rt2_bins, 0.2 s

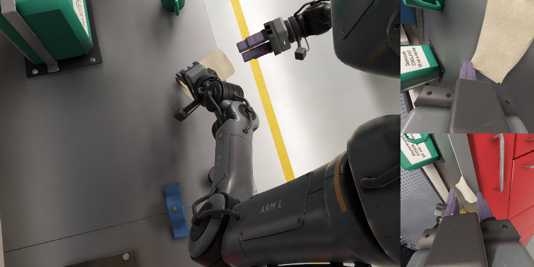R 111 -189 24, 88 31 -36, -38 1 -93, 44. L 277 -100 43, 48 -57 -67, -43 51 -74, 0. Base. Camera 228 302 875, -1 -28 -96, -100 -4 2

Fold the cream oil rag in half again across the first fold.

0 129 125 123 126 118 148 135 131 125 125 128 128 128 255 128 128 128
